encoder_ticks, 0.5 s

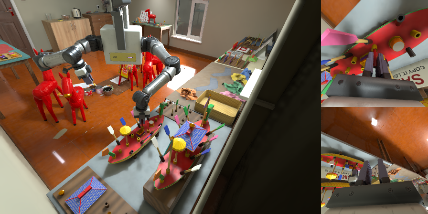R joints 80 42 -65 108 -79 99 150, 473 -157 1080, -13 24 -96, -99 -14 10, 20. L joints 86 25 -105 70 92 -74 50, 632 165 886, 0 0 -100, -9 100 0, 10. Torso joints 322. Base. Camera 1337 208 1552, -78 8 -62, 6 100 4
2954,2525,1307,3282,1150,3180,3759,20,3029,2333,859,2849,3098,1208,2622,10,322,0,0,2048

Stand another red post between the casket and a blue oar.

2954,2525,1307,3282,1150,3180,3759,20,3028,2333,858,2848,3097,1209,2623,27,322,0,0,2048
